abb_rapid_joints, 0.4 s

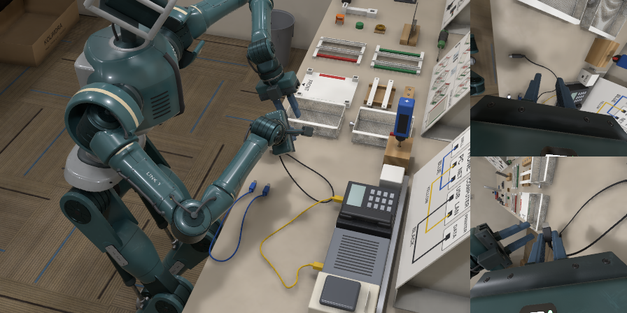R joints 59 22 -65 106 -108 55 -129, 429 110 158, 12 80 -59, 42 -58 -70, 15. L joints 111 61 -113 137 -113 72 -10, 405 208 152, 45 -3 -89, 89 0 45, 30. Torso joints 345. Base. Camera 753 -1365 1293, -24 74 -63, 95 31 0
T_ROB_R: MoveAbsJ [59.1,21.8,-65.2,106.2,-108.1,55.0,-128.6], vmax, fine, tool0;
T_ROB_R: g_MoveTo 14.9;
T_ROB_L: MoveAbsJ [110.7,61.1,-113.2,136.7,-113.0,71.6,-10.1], vmax, fine, tool0;
T_ROB_L: g_MoveTo 29.9;
Set_torso [344.9];
Set_base [0.0,0.0,0.0];

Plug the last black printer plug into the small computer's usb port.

T_ROB_R: MoveAbsJ [59.3,21.7,-65.2,106.1,-108.0,55.1,-128.6], vmax, fine, tool0;
T_ROB_R: g_MoveTo 0.0;
T_ROB_L: MoveAbsJ [107.6,51.8,-110.9,131.3,-102.0,83.1,30.2], vmax, fine, tool0;
Set_torso [344.0];
